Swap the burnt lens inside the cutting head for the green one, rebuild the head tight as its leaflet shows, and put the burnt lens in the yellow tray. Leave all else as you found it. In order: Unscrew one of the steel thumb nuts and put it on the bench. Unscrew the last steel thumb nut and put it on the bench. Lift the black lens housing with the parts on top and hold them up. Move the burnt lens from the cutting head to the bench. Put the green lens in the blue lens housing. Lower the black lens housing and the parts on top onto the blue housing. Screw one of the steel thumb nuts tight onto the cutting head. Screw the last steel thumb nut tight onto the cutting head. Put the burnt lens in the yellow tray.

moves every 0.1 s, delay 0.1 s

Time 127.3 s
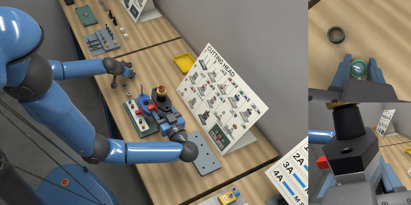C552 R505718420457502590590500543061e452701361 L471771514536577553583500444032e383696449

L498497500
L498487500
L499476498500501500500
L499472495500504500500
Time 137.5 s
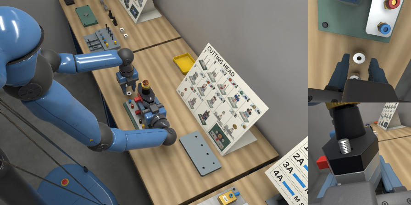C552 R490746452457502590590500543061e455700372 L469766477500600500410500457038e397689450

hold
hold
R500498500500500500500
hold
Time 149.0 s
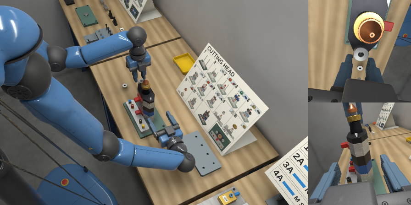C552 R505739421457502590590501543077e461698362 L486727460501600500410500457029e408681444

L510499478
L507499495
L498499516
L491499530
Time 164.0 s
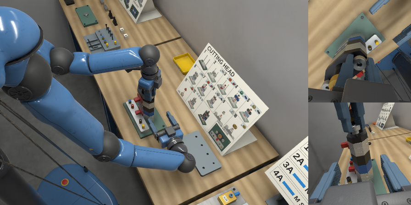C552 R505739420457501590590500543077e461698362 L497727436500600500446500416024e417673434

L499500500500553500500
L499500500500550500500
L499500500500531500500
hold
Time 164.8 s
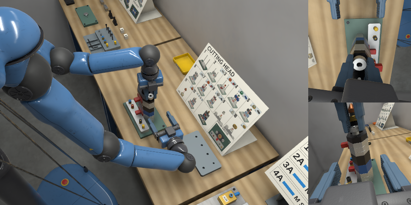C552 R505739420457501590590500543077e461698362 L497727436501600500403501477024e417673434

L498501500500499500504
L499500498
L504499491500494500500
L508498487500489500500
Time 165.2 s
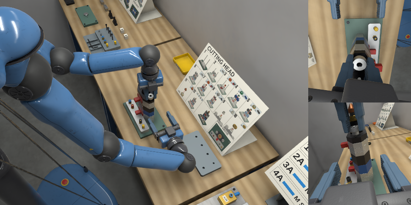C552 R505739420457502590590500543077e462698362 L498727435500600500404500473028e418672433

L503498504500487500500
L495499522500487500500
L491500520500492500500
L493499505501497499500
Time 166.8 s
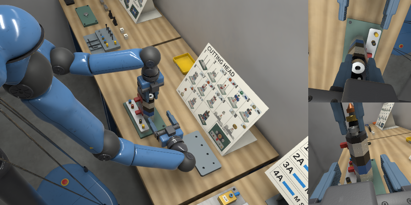C552 R506739420457502590590501543077e462698362 L499727432500600500410500457028e419671432

L499499515
L491500529
L489500523
L492500506
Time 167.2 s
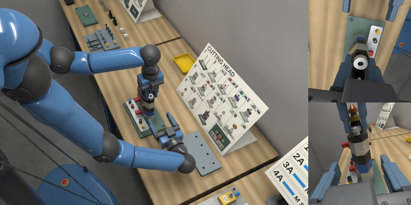C552 R505739419457501590590500543077e461698362 L496727439500600500410500457028e417673435

L501501484
L510500470
L511500477
L507499494
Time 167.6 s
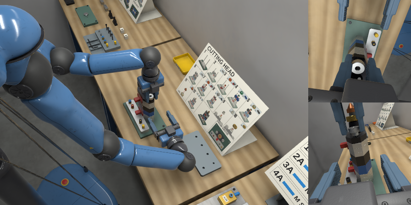C552 R506739420457501590590501543077e462698362 L499727432500600500410500457028e419671432

L499498516
L491499529
L490500523
L493500506
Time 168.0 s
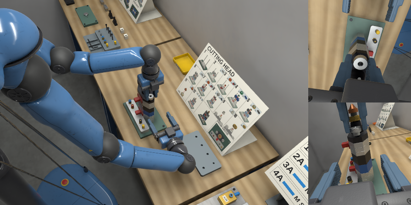C552 R505739419457501590590500543077e461698362 L496727439500600500410500457028e417673435

L501500485
L509500471
L511500478
L507499495
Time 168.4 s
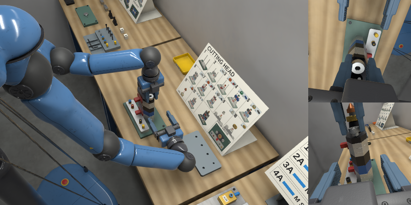C552 R506739420457501590590501543077e462698362 L499727432500600500410500457028e419671432

L499499516
L490500529
L489500523
L492500506
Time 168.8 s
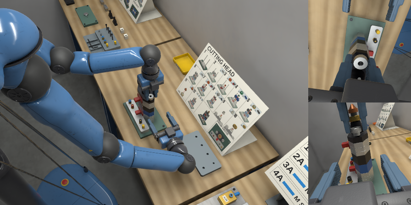C552 R505739419457501590590500543077e461698362 L496727439500600500410500457028e417673435

L501501485
L510500471
L511500477
L507499494
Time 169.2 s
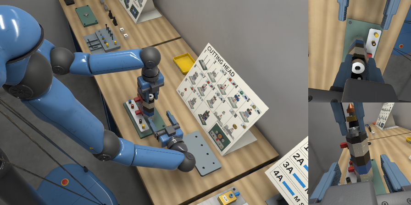C552 R506739420457501590590501543077e462698362 L499727432500600500410500457028e419671432

L499498515
L491499529
L489500523
L492500506
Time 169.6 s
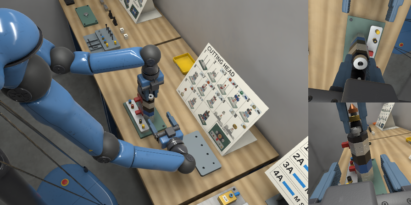C552 R505739419457501590590500543077e461698362 L496727439500600500410500457028e417673435

L501501485
L509501471
L510500477
L507499494
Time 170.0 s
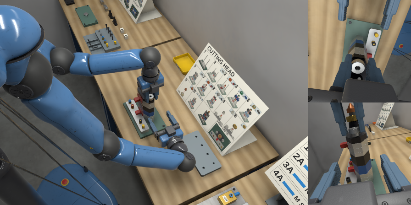C552 R506739420457501590590501543077e462698362 L499728432500600500410500457028e419671432

L499499516
L491500530
L489501523
L493500505
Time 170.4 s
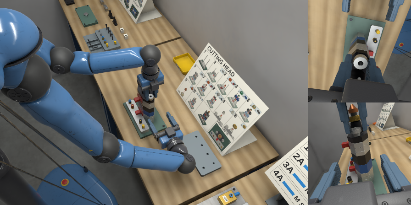C552 R505739419457501590590500543077e461698362 L496727439500600500410500457028e417673435

L501501485
L509500473
L505499486
L499499506
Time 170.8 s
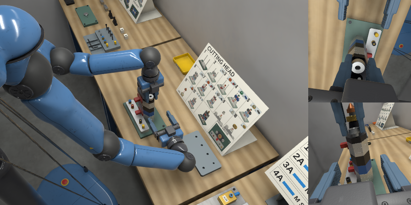C552 R506739420457501590590501543077e462698362 L498728433500600500410500457029e418672433

L497499511
L498499507
hold
hold
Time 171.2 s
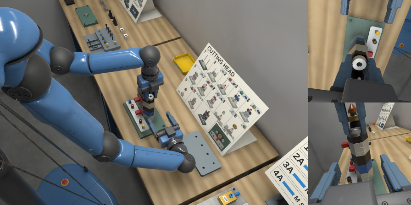C552 R505739420457502590590500543077e461698362 L497727437500600500410500457028e418673434

hold
hold
L500499498
L500499498
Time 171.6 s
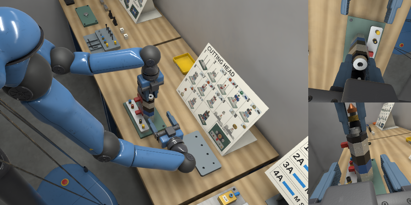C552 R505739420457501590590500543077e462698362 L498727436500600500410500457028e418672434

L499500499
hold
L500500500
hold
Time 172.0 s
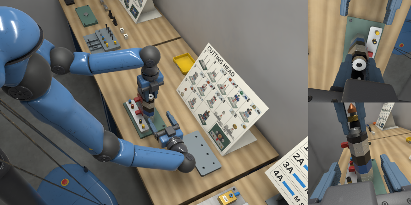C552 R505739420457502590590500543077e461698362 L497728436500600500410500457028e418673434

L502499496
L507499488
L506500493
L497500514
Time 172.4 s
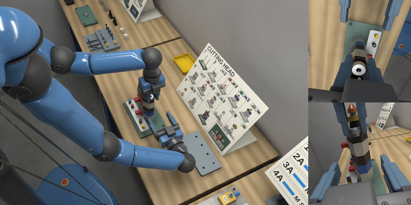C552 R505739420457501590590500543077e461698362 L499727433500600500410500457029e420670432

L490500524
L490500516
L495500497
L504500478
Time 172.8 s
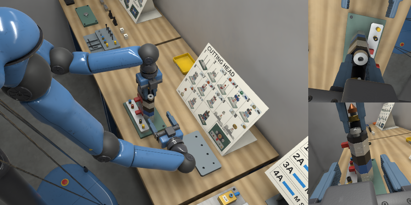C552 R505739420457502590590500543077e461698362 L496728438500600500410501457029e416674434

L510499472
L509499483
L504499502
L495499522
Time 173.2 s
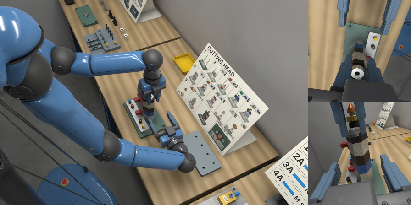C552 R506739419457501590590500543077e462698362 L500727432500600501410500457028e420670432

L489500527
L489500517
L495501498
L504501478
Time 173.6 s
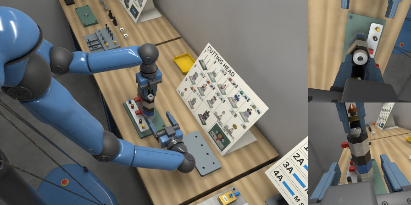C552 R505739420457502590590500543077e461698362 L496727438501600500410500457029e416674435

L510501471
L510500481
L505499501
L495499522
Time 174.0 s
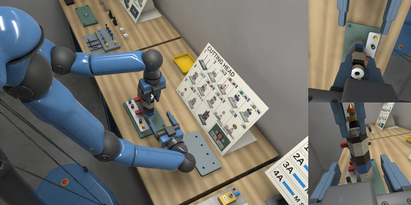C552 R506739419457501590590500543077e462698362 L500728432500600500410500457028e420670432

L489500527
L488500519
L494500499
L504501478
